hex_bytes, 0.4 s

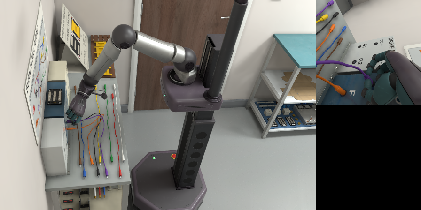R -299 1165 1073, -54 80 -24, 17 -18 -97, 1, tips 17 35 106, 22 56 108, 7 45 63, -10 43 56, -22 41 51. Base. Camera 1295, 7 68 73, 99 -11 0

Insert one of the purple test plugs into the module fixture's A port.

7F8805803800800800FFF8038417C880A7CF7D2800800800800800800800800800800800800
